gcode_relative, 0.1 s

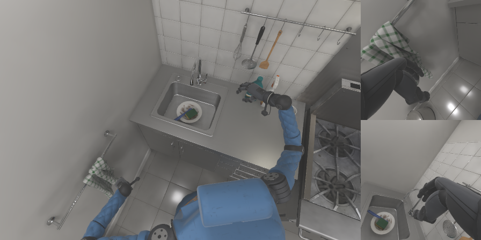R 498 -391 636, 46 21 -86, 84 22 50, 34, tips 17 21 123, 26 72 125, 6 72 125, -15 72 121. L 396 412 235, -14 -7 -99, -85 -50 15, 44, tips 17 -17 123, 26 -77 124, 6 -77 125, -15 -78 121. Camera 60 135 1491, 45 -16 -88, -39 -92 -4

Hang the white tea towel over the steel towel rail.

M2
